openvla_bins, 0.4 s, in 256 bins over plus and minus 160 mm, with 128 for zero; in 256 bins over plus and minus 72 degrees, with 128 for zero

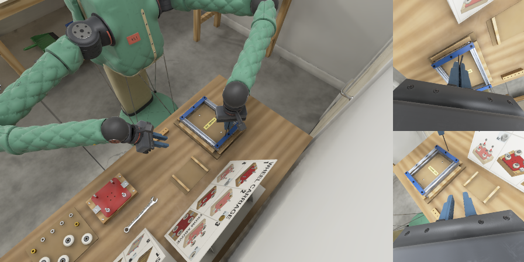R -126 43 898, 68 22 69, 21 85 -48, 22. L 128 -19 945, -1 49 87, -100 7 -6, 2. Base. Camera 974, 2 -49 -87

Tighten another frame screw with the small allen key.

128 128 128 128 128 128 51 138 117 132 129 90 62 0 128 128 128
